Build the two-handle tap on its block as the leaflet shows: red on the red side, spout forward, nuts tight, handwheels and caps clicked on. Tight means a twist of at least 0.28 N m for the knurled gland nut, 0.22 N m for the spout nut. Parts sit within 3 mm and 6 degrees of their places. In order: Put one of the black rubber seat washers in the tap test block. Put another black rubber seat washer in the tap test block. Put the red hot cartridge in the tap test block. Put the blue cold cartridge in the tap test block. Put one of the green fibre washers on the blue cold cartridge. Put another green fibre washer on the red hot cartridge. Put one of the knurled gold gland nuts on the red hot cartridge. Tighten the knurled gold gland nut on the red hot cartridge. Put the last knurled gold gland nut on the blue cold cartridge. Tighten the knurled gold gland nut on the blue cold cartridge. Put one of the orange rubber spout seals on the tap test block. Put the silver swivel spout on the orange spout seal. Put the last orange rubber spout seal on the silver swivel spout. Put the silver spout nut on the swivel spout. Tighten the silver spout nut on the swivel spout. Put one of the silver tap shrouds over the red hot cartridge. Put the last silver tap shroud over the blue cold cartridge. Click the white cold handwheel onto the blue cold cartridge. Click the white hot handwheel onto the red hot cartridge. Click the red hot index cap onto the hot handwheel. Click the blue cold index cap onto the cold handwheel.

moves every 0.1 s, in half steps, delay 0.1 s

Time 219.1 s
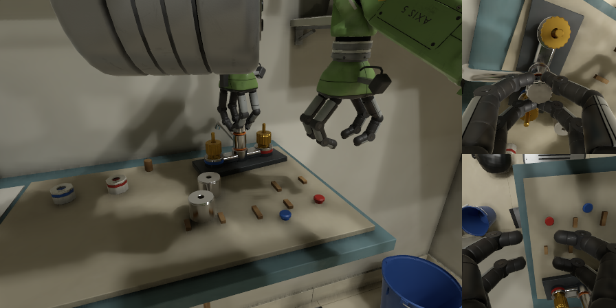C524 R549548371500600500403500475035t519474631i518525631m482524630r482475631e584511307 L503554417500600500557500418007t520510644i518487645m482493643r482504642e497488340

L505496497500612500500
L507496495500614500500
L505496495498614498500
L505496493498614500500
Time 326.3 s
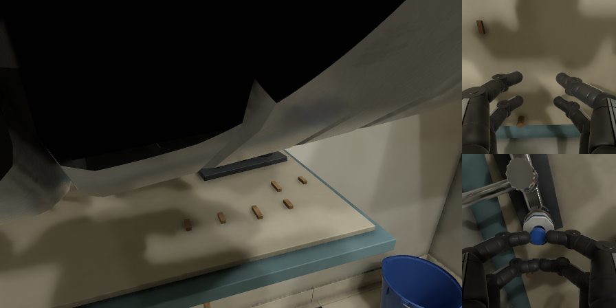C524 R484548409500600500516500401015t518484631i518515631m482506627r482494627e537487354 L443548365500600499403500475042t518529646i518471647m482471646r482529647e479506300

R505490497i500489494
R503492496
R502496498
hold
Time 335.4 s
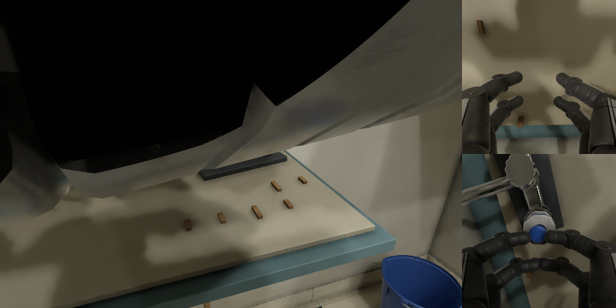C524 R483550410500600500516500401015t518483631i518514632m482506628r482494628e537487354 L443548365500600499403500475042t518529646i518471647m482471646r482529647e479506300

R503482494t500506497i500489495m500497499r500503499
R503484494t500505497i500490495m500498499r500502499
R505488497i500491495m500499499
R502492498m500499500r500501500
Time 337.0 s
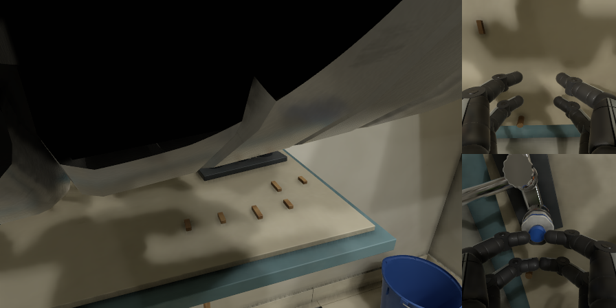C524 R483550409500600500516500401015t518483631i518514632m482507629r482493629e537488354 L443548365500600499403500475042t518529646i518471647m482471646r482529647e479506300

Ri500491496
hold
Rt500504498i500493497
Rt500501499i500498499m500499500r500501500
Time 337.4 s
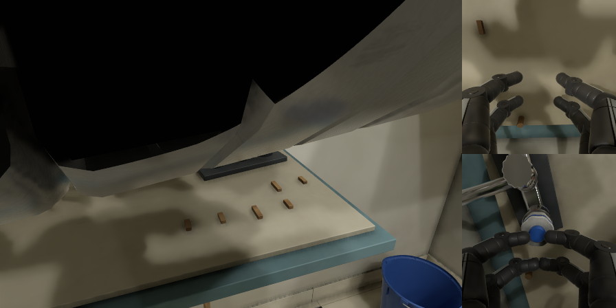C524 R483551409500600500516500401015t518483631i518514632m482506629r482493629e537488353 L443548365500600499403500475042t518529646i518471647m482471646r482529647e479506300

R502500498t500499500i500501500m500501500r500499500
Rt500498500i500502500m500502500r500498500
R502498498t500497500i500503500m500502500r500498500
R502494498t500497500i500503500m500503500r500496500
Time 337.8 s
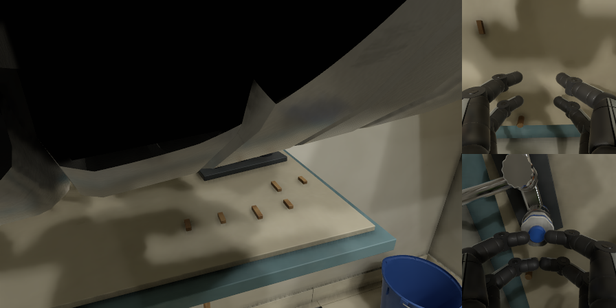C524 R483551409500600500516500401016t518482631i518515632m482508629r482492629e537488354 L443548365500600499403500475042t518529646i518471647m482471646r482529647e479506300

R504490499t500494500i500507499m500512501r500488501
R504490501i500507499m500514501r500487501
R502490500t500498500m500511501r500490501
hold
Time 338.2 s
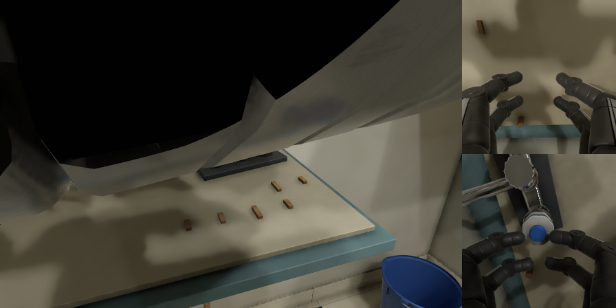C524 R483550409500600500516500401029t518476631i518521631m482517630r482482630e537488354 L443548365500600499403500475042t518529646i518471647m482471646r482529647e479506300

hold
hold
hold
R504496499t500506499i500496499m500498500r500502500
Rt500508499i500494499m500495500r500505500
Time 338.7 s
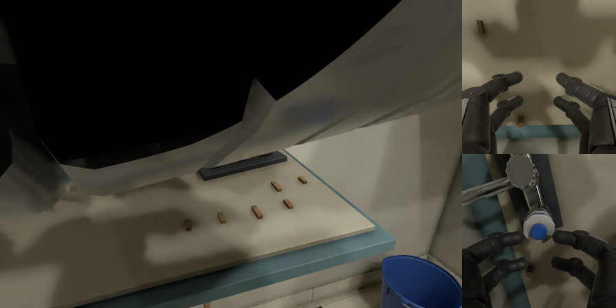C524 R483549409500600500516500401031t518477631i518523631m482523630r482478630e537487354 L443548365500600499403500475042t518529646i518471647m482471646r482529647e479506300

Rt500506500
Ri500495500m500495500r500505500
R503500496t500501500i500495500m500495500r500505500
R503504496t500502500i500495500m500495500r500505500
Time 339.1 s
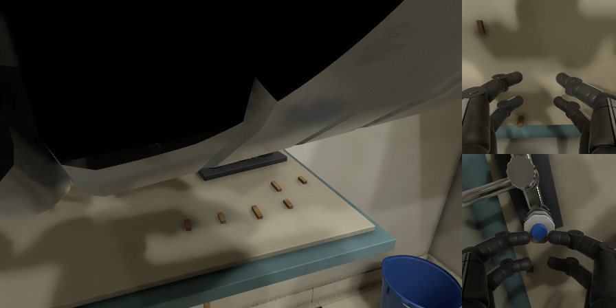C524 R483549409500600500516500401017t518484631i518517630m482517630r482483630e537487354 L443548365500600499403500475042t518529646i518471647m482471646r482529647e479506300

R505508497t500503500i500495500m500495500r500505500
R505512497t500503500i500495500m500495500r500505500
R505516497t500504500i500495500m500495500r500505500
R505518495t500503500i500495500m500495500r500505500
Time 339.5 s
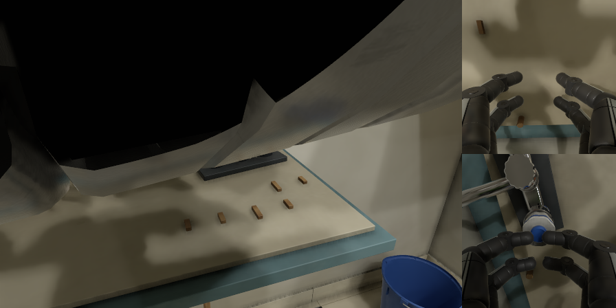C524 R483550409500600500516500401008t518487630i518511630m482511630r482489630e537488354 L443548365500600499403500475042t518529646i518471647m482471646r482529647e479506300

R505520495t500503501m500495500r500505500
R505522497t500503501i500496501m500495500r500505500 L502500500
Rt500503501
Rt500503501
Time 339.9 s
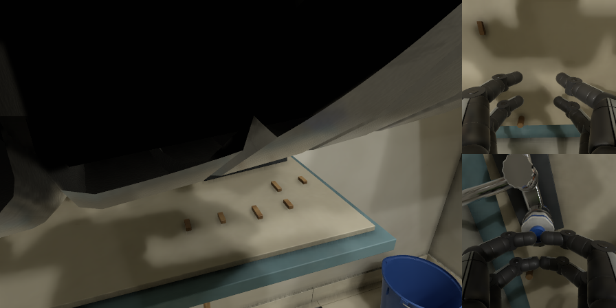C524 R483551409500600501516501401003t518491629i518509629m482507631r482493631e537488354 L443548365500600499403500475042t518529646i518471647m482471646r482529647e479506300

hold
Rt500503502
R506520499t500496502i500502502m500505499r500495499
R506512499t500488503i500509502m500510499r500489499
R504502499t500479503i500517502m500515499r500485499
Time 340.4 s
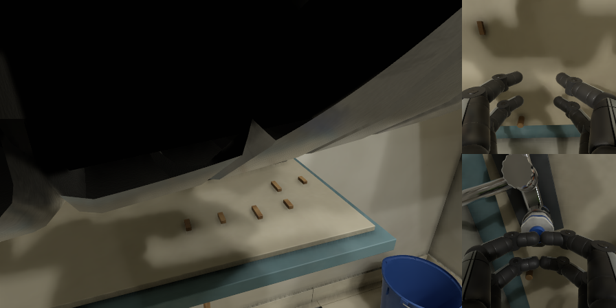C524 R483551409500600500516500401000t518493628i518509628m482509631r482491631e537488354 L443548365500600499403500475042t518529646i518471647m482471646r482529647e479506300

R504492499t500477505i500520503m500513500r500487500
R505484497t500481504
R503478496t500499500i500502500
R501482496t500506498i500497500r500499500
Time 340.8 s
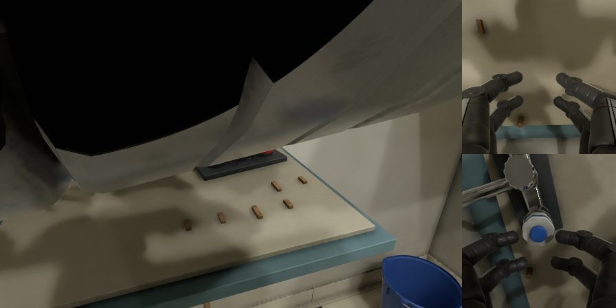C524 R483549409500600500516500401043t518468633i518528631m482523631r482477631e537488353 L443549366500600499403500475042t518529646i518471647m482471646r482529647e479506300

R503490496t500508498
Rt500504499
Ri500499500
hold
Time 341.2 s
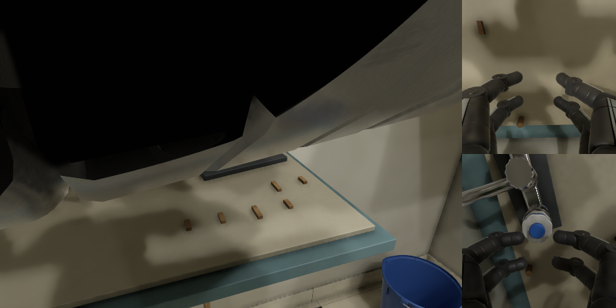C524 R483548409500600500516500401031t518477631i518524631m482523631r482477631e537487354 L443548365500600499403500475042t518529646i518471647m482471646r482529647e479506300

hold
hold
R503490496
R503480496500502500500
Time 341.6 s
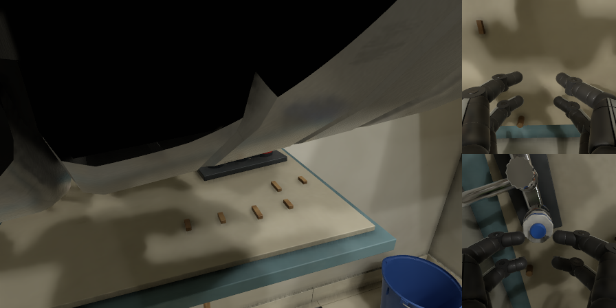C524 R483548409500600500516500401031t518477631i518524631m482523631r482477631e537487354 L443548365500600499403500475042t518529646i518471647m482471646r482529647e479506300

R511470494500504500500
R524464492500508500500
R547468488500516500500
R570474482500524500500
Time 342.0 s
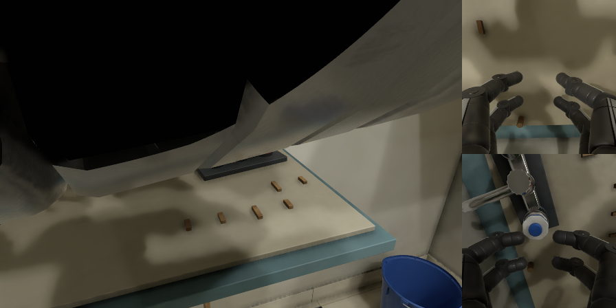C524 R486541408500600500512500401031t518477631i518524631m482523631r482477631e539487353 L443549365500600499403500475042t518529646i518471647m482471646r482529647e479506300

R592482474500530500500
R603484468498536500500
R612488468498542500500
R618490469498544498500
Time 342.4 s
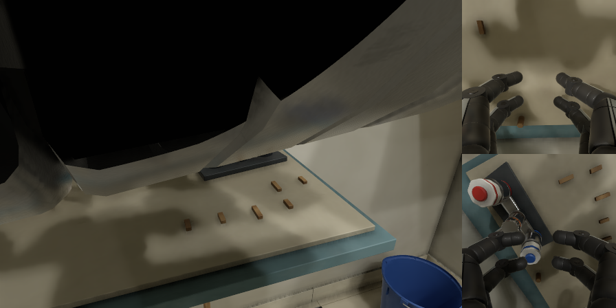C524 R505537403498600501488501401031t518477631i518524631m482523631r482477631e551493345 L443548365500600499403500475042t518529646i518471647m482471646r482529647e479506300

R620496465496544497500
R619498459496544497500
R613502462496540497500
R600504466496536497500
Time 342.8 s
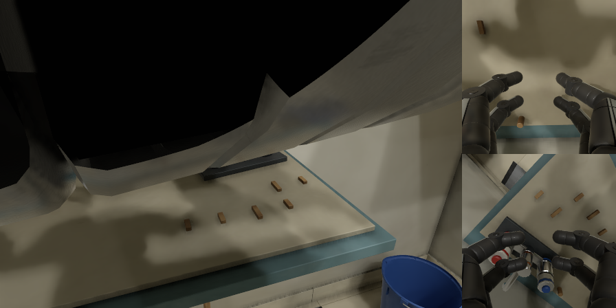C524 R530536396498600501457500410031t518477631i518524631m482523631r482477631e567499334 L443548365500600499403500475042t518529646i518471647m482471646r482529647e479506300

R583510471496532497500
R568514474498526498500
R552516481499520496500
R537518487498514498500
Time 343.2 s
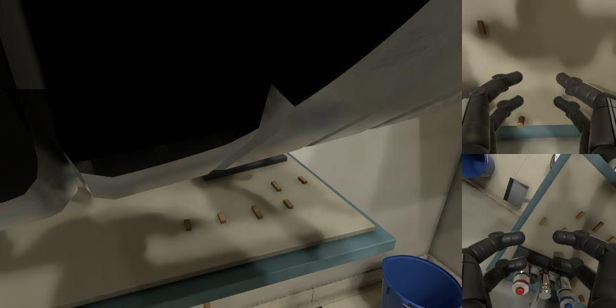C524 R546538391499600501439500421031t518477631i518524631m482523631r482477631e576502325 L443548365500600499403500475042t518529646i518471647m482471646r482529647e479506300

R522518492498508498500
R513516494498504498500
R507508497
R502502498
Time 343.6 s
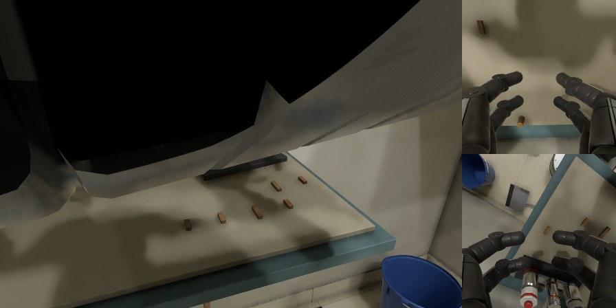C524 R551542389500600500435500424031t518477631i518524631m482523631r482477631e579504322 L443548365500600499403500475042t518529646i518471647m482471646r482529647e479506300

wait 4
R500500498
R498500498
hold
hold
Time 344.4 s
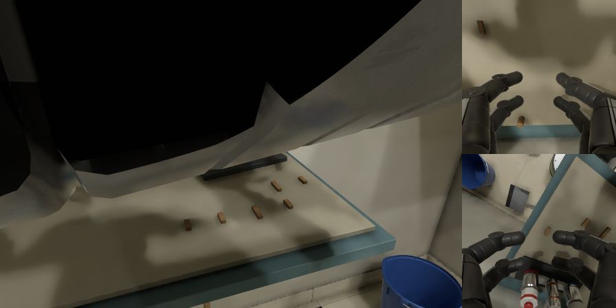C524 R550542389500600500435500424031t518477631i518524631m482523631r482477631e579504322 L443548365500600499403500475042t518529646i518471647m482471646r482529647e479506300

hold
L502492498t500499500i500501500m500501500r500499500
L502486498t500496499i500507498m500507498r500493498
L507480505500498500500t500498500i500502500m500502500r500498500
L514478513t500498500i500504500m500503500r500496500
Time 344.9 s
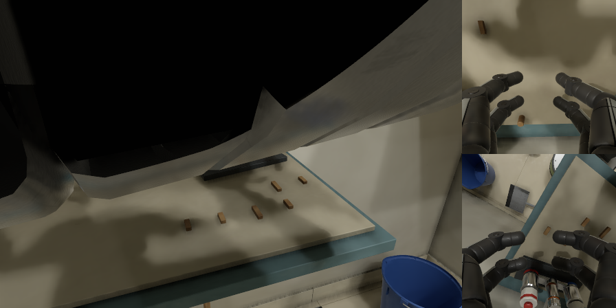C524 R550542389500600500435500424031t518477631i518524631m482523631r482477631e579504322 L443547365500600499403500475039t518528646i518473646m482473646r482527646e479505300

L526482527500496500500t500492498i500511497m500511497r500489497
L537488543500496500500t500499500i500502500m500502500r500498500
L548494558500494500500t500501501i500497501m500498501r500503501
L558498570500492498500
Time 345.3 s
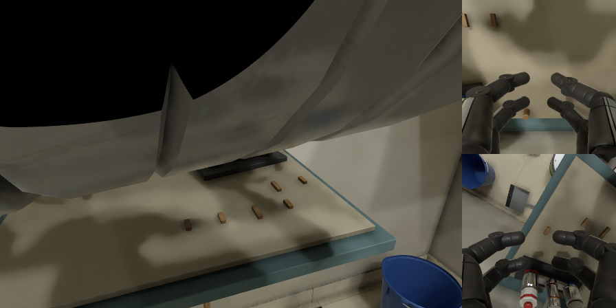C524 R550542389500600500435500424031t518477631i518524631m482523631r482477631e579504322 L448544371500600499404500473025t518522645i518481645m482480644r482519645e479502304

L570498584502490498500m500497501
L578496596502488500500
L579496600502488500500
L579498600502490500500
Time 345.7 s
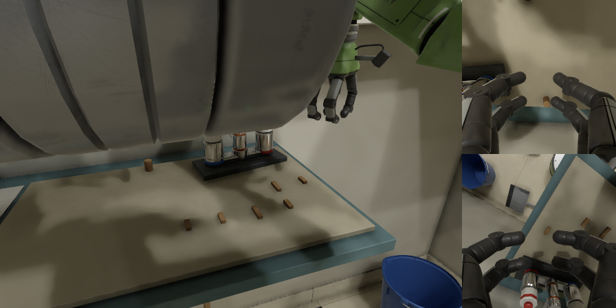C524 R550542389500600500435500424031t518477631i518524631m482523631r482477631e578504322 L461544389500600498406500466034t518525647i518475646m482475646r482525646e481497317

L579502600502490500500
L579508600504490499500
L576512595504490499500
L573516589504490501500
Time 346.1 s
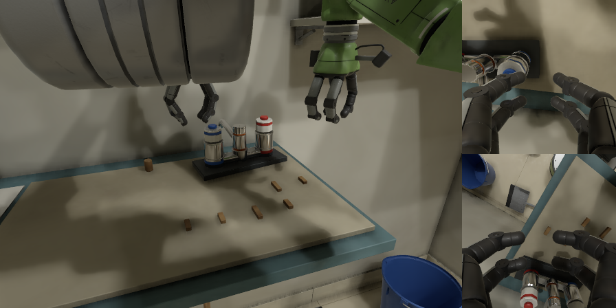C524 R550542389500600500435500424031t518477631i518524631m482523631r482477631e579504322 L478545411500600498409499459034t518525647i518475647m482475646r482525646e486490336

L564516581504490501500
L554516571504492499500
Re499498504 L539520554504494499500e518468554
L524526535
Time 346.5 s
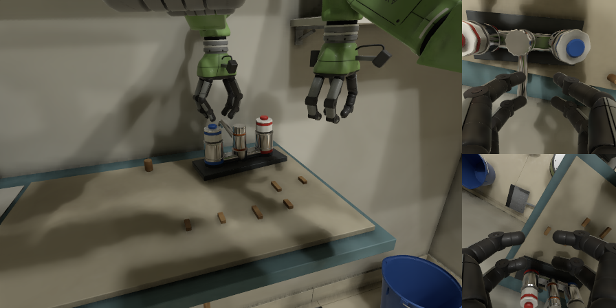C524 R550542390500600500435500424031t518477631i518524631m482523631r482477631e579504322 L492548429501600497412499453034t518525647i518475647m482475646r482525646e492480353

L509534516504498501500
L501532504
L497530495
L497518495
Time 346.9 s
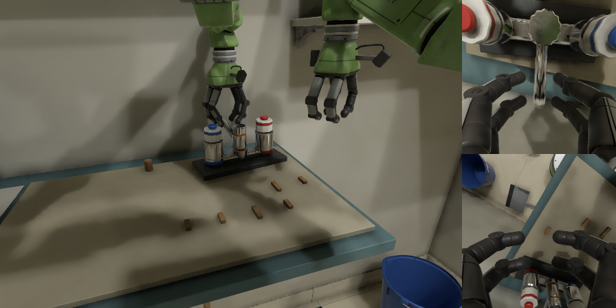C524 R550542390500600500435500424031t518477631i518524631m482523631r482477631e579504322 L495555434500600499413499451034t518525647i518475647m482475646r482525646e493478359

L497508495
hold
hold
hold
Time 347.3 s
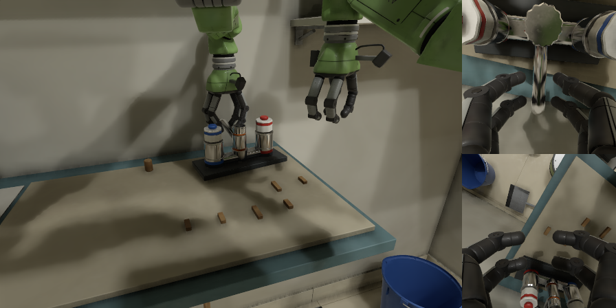C524 R550542389500600500435500424031t518477631i518524631m482523631r482477631e579504322 L495558434500600499413500451034t518525647i518475647m482475646r482525646e493479359

hold
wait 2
L499496494e497508495
hold
hold
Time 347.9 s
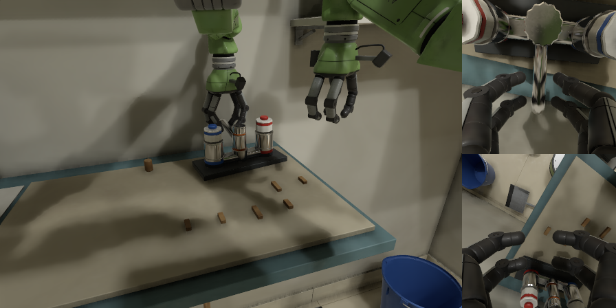C524 R550542389500600500435500424031t518477631i518524631m482523631r482477631e579504322 L495558434500600500413500451034t518525647i518475647m482475646r482525646e493480358

L499498494
hold
Lt500495500i500505500m500505500r500495500
L501496494
Lt500495500i500505500m500505500r500495500
L499498494t500495500i500505500m500505500r500495500
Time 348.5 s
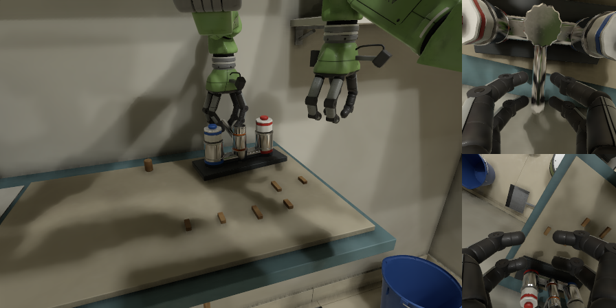C524 R550542389500600500435500424031t518477631i518524631m482523631r482477631e579504322 L495558434500600499413500451026t518521647i518479647m482479647r482521647e493480358

Lt500495500i500505500m500505500r500495500
Lt500493498i500511497m500510497r500490497
Lt500499500i500502500m500502500r500498500
L499496496500502500500
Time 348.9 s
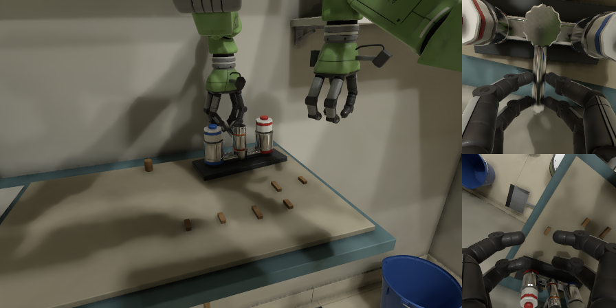C524 R550542389500600500435500424031t518477631i518524631m482523631r482477631e579504322 L494558434500600499413500451012t518514646i518486645m482485646r482514646e493480358

L501500496500504500500
L503500496500504500500
L503500496500506500500
L505500497500508500500
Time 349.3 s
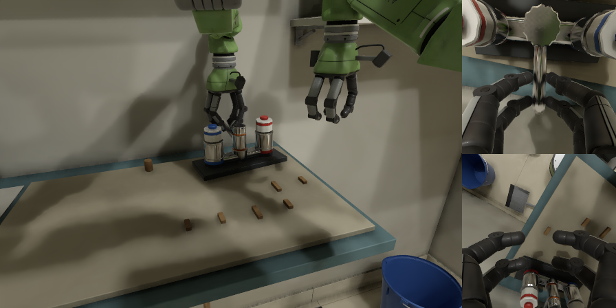C524 R550542389500600500435500424031t518477631i518524631m482523631r482477631e579504322 L495557434500600499412500453015t518516647i518485646m482484647r482516647e493480358

L505498495
L505498495502504500500
hold
L501498494500502500500
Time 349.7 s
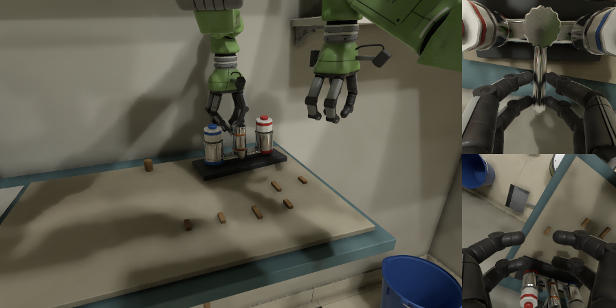C524 R550542389500600500435500424031t518477631i518524631m482523631r482477631e579504322 L496558434500600500410500457016t518516647i518484647m482484647r482516647e494480358

hold
L499498496
hold
hold
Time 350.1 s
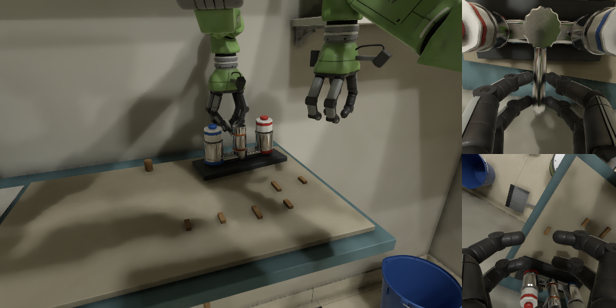C524 R550542389500600500435500424031t518477631i518524631m482523631r482477631e579504322 L496558434500600499409500458015t518516647i518484647m482484647r482516647e494479359

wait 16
Lt500501500i500499500m500499500r500501500
Lt500506500i500494500m500494500r500506500
L499496494t500509500i500490500m500491500r500509500
L499496494i500492500
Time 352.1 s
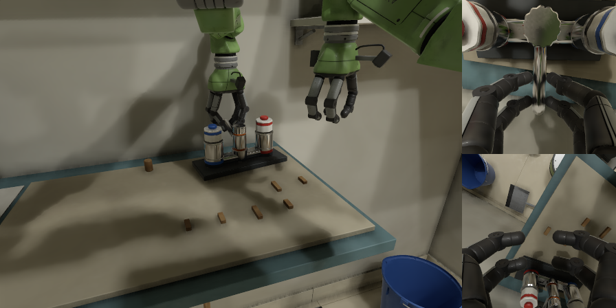C524 R550542389500600500435500424031t518477631i518524631m482523631r482477631e579504322 L496558434500600499409500458019t518518647i518483647m482483647r482517647e494479359

hold
L499492496
L499484496
L500470498
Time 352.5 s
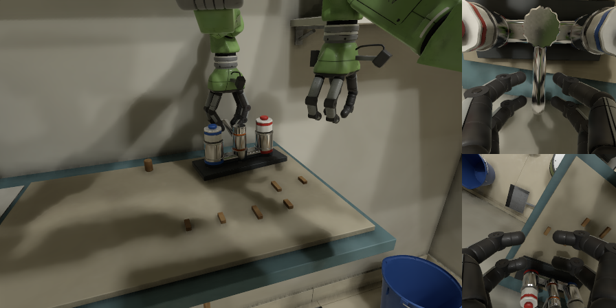C524 R550542389500600500435500424031t518477631i518524631m482523631r482477631e579504322 L496557434500600499409500458034t518525647i518475647m482475647r482525647e494479358

L501460496
L496454487e496508489
L491458474500502500500
L482464452500504498500
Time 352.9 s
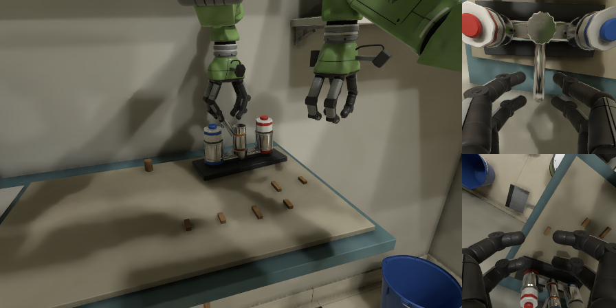C524 R550542390500600500435500424031t518477631i518524631m482523631r482477631e579504322 L495550434500600499409500458034t518525647i518475647m482475647r482525647e494479357

L474472430498506498500
L466478408498506500500
L460482395498508502500
L458490386498510502500
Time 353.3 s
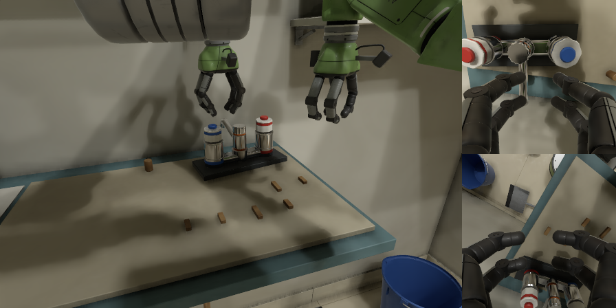C524 R550542390500600499435500424031t518477631i518524631m482523631r482477631e579504322 L491543421501600501408501461034t518525647i518475647m482475647r482525647e491490344

L456494384496510499500
L454496386496508499500
L455496390496508499500
L462496399496508501500
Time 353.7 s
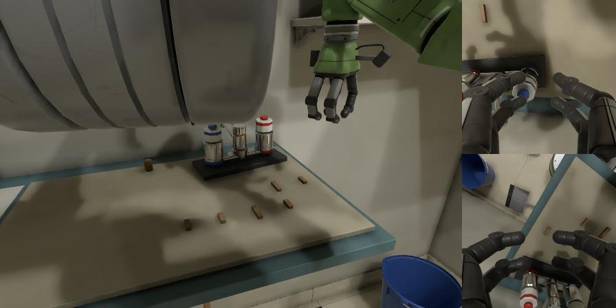C524 R550542389500600499435500424031t518477631i518524631m482523631r482477631e579504322 L482541397501600501405501467034t518525647i518475647m482475647r482525647e488498322

L468496409496508501500
L474500420496506499500
L480504433496504499500
L483508446496504499500
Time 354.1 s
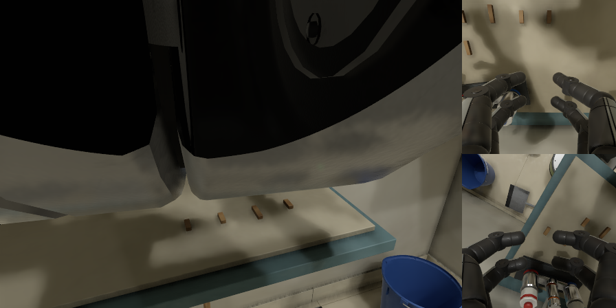C524 R550542389500600499435500424031t518477631i518524631m482523631r482477631e579504322 L475540378501600501404501473034t518525647i518475647m482475647r482525647e487501305

L487508459498504500500
L491508474
L495506485
L498504491
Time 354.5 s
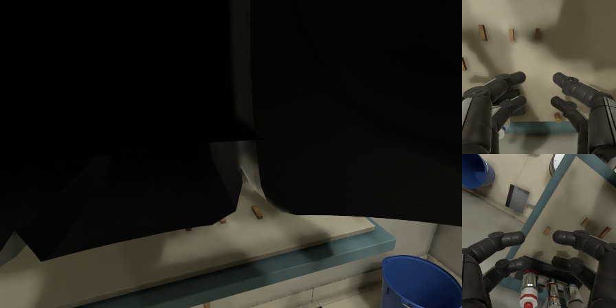C524 R550542389500600500435500424031t518477631i518524631m482523631r482477631e579504322 L472542369501600500403501475034t518525647i518475647m482475647r482525647e487502297

hold
L500500498
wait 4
L502500500
Le498516512
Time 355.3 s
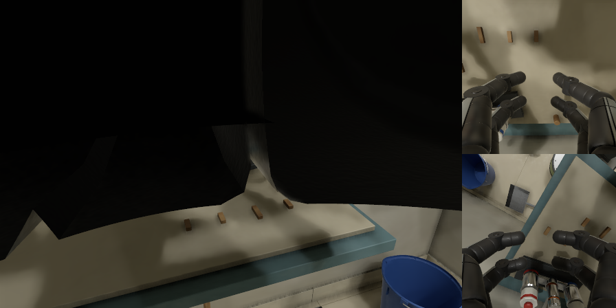C524 R550542389500600500435500424031t518477631i518524631m482523631r482477631e579504322 L472542369501600500403501475034t518525647i518475647m482475647r482525647e487502296

hold
hold
hold
hold
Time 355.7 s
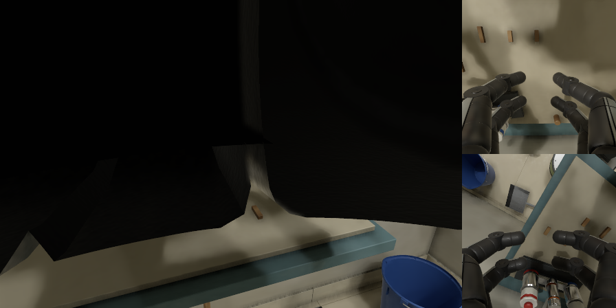C524 R550542389500600500435500424031t518477631i518524631m482523631r482477631e579504322 L472543369501600500403501475034t518525647i518475647m482475647r482525647e487503297

hold
hold
hold
hold
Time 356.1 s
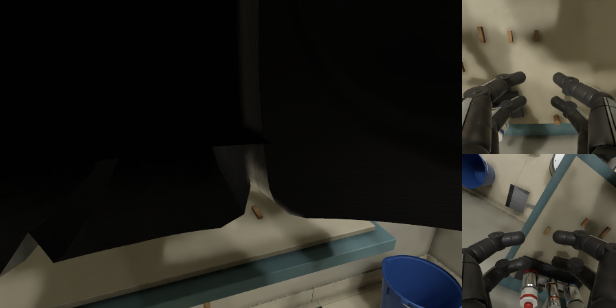C524 R550542389500600500435500424031t518477631i518524631m482523631r482477631e579504322 L472542369501600500403501475034t518525647i518475647m482475647r482525647e487503297

hold
hold
hold
hold
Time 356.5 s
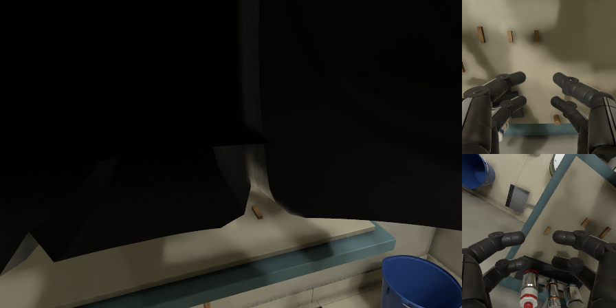C524 R550542389500600500435500424031t518477631i518524631m482523631r482477631e579504322 L472543369501600500403501475034t518525647i518475647m482475647r482525647e487503297

done
